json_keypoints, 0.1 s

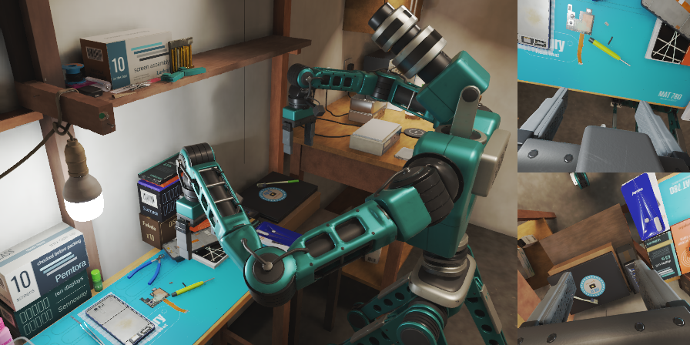R 480 -96 377, -4 0 -100, 22 98 0, 80. L 465 359 303, 0 0 -100, 0 -100 0, 94. Camera -86 941 897, 50 -73 -46, -82 -57 2
{"right": {"points": [484.8, -96.7, 496.9, 469.4, -145.0, 377.2, 491.4, -47.5, 376.7]}, "left": {"points": [465.4, 358.8, 422.7, 465.3, 301.8, 302.7, 465.4, 415.8, 302.7]}}

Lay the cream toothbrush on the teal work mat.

{"right": {"points": [495.1, -114.6, 489.9, 472.3, -158.0, 370.1, 505.4, -66.9, 370.0]}, "left": {"points": [465.6, 358.9, 424.3, 465.6, 301.9, 304.3, 465.6, 415.9, 304.3]}}
